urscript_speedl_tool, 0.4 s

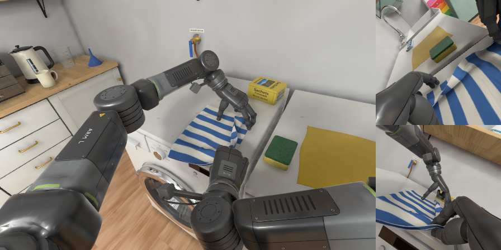R 52 397 314, 5 78 62, 38 -59 72, 0, tips 14 39 125, 24 50 126, 7 51 126, -10 43 56, -22 42 51. L 127 408 497, 7 100 0, -84 6 54, 96, tips 15 13 123, 24 -101 125, 7 -101 125, -10 -40 66, -21 -39 60. Head 36 32. Camera 425, -6 63 77, 100 10 0

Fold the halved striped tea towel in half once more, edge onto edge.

speedl(in_tool([0.000, 0.000, 0.000, 0.00, 0.00, 0.00]), a=5) # right
rq_move(255) # right
set_thumb([0.000, 0.000, 0.000]) # right
set_index([0.000, 0.000, 0.000]) # right
set_middle([0.000, 0.000, 0.000]) # right
set_ring([0.000, 0.000, 0.000]) # right
set_little([0.000, 0.000, 0.000]) # right
speedl(in_tool([-0.001, 0.007, -0.068, 0.00, 0.00, 0.00]), a=5) # left
rq_move(44) # left
set_thumb([0.001, -0.028, 0.001]) # left
set_index([0.000, 0.021, 0.000]) # left
set_middle([0.000, 0.023, 0.000]) # left
set_ring([0.000, 0.000, 0.000]) # left
set_little([0.000, 0.000, 0.000]) # left
set_head([0.00, 0.00])
